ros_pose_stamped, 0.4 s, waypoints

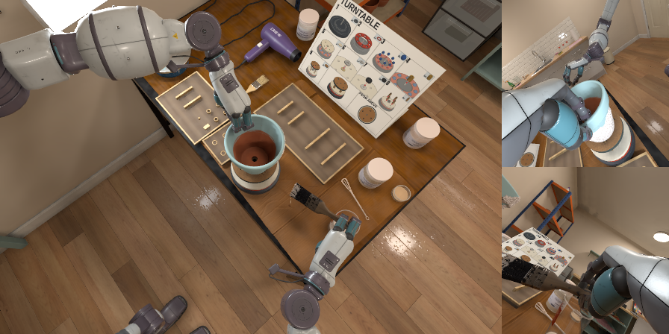R 767 -131 914, 75 6 -66, 65 10 75, 7, tips 21 47 152, 34 73 154, 9 75 154. L 742 273 995, -1 -14 -99, 9 99 -14, 0, tips 22 -48 152, 34 -67 154, 9 -67 154. Base. Camera 513 -40 1695, 22 26 -94, 73 -68 -1
right_pose: {position: {x: 0.7667, y: -0.1305, z: 0.9139}, orientation: {x: 0.600, y: 0.684, z: 0.296, w: 0.289}}
right_gripper: {position: 0.0068}
right_thumb: {thumb_x: 0.0215, thumb_y: 0.0466, thumb_z: 0.1516}
right_index: {index_x: 0.0336, index_y: 0.0731, index_z: 0.1537}
right_middle: {middle_x: 0.0088, middle_y: 0.0745, middle_z: 0.1537}
left_pose: {position: {x: 0.7421, y: 0.2732, z: 0.9954}, orientation: {x: -0.044, y: -0.997, z: 0.070, w: 0.001}}
left_gripper: {position: 0.0000}
left_thumb: {thumb_x: 0.0216, thumb_y: -0.0477, thumb_z: 0.1522}
left_index: {index_x: 0.0337, index_y: -0.0665, index_z: 0.1544}
left_middle: {middle_x: 0.0092, middle_y: -0.0670, middle_z: 0.1540}
base: {forward: 0.0000, left: 0.0000, turn_left: 0.000}

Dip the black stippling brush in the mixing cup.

right_pose: {position: {x: 0.7467, y: -0.0916, z: 0.8608}, orientation: {x: 0.665, y: 0.632, z: 0.349, w: 0.188}}
right_gripper: {position: 0.0000}
right_thumb: {thumb_x: 0.0249, thumb_y: 0.0698, thumb_z: 0.1420}
right_index: {index_x: 0.0316, index_y: 0.0615, index_z: 0.1493}
right_middle: {middle_x: 0.0080, middle_y: 0.0626, middle_z: 0.1484}
left_pose: {position: {x: 0.7420, y: 0.2740, z: 0.9951}, orientation: {x: -0.044, y: -0.997, z: 0.069, w: 0.001}}
left_thumb: {thumb_x: 0.0236, thumb_y: -0.0707, thumb_z: 0.1431}
left_index: {index_x: 0.0307, index_y: -0.0545, index_z: 0.1493}
left_middle: {middle_x: 0.0075, middle_y: -0.0551, middle_z: 0.1481}
base: {forward: 0.0000, left: -0.0001, turn_left: 0.000}
